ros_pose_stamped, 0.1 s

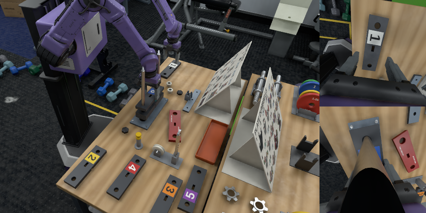R 456 -116 848, 9 -3 -100, 97 -24 9, 58. L 489 271 827, 0 0 -100, 95 -30 0, 72. Base. Camera 655 -990 1631, -12 71 -69, 98 21 5
right_pose: {position: {x: 0.4562, y: -0.1160, z: 0.8480}, orientation: {x: 0.787, y: 0.616, z: 0.025, w: 0.037}}
right_gripper: {position: 0.0580}
left_pose: {position: {x: 0.4893, y: 0.2711, z: 0.8267}, orientation: {x: 0.806, y: 0.592, z: 0.001, w: 0.002}}
left_gripper: {position: 0.0720}
base: {forward: 0.0000, left: 0.0000, turn_left: 0.000}

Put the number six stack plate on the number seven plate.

right_pose: {position: {x: 0.4551, y: -0.1166, z: 0.8359}, orientation: {x: 0.789, y: 0.613, z: 0.025, w: 0.037}}
right_gripper: {position: 0.0479}
left_pose: {position: {x: 0.4884, y: 0.2714, z: 0.8272}, orientation: {x: 0.806, y: 0.592, z: 0.002, w: 0.002}}
